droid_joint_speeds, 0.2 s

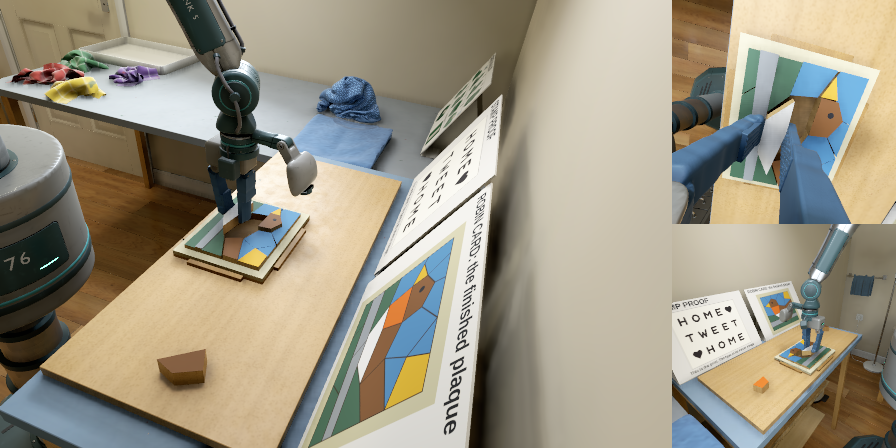R joints -41 36 119 0 26 119, 385 305 68, 0 0 -100, 98 19 0, 25. Torso joints 255. Camera 887 -199 554, -41 71 -58, 83 55 9

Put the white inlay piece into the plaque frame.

[-0.02, 0.03, -0.04, -0.05, 0.03, 0.06, 0.74, 0.000]
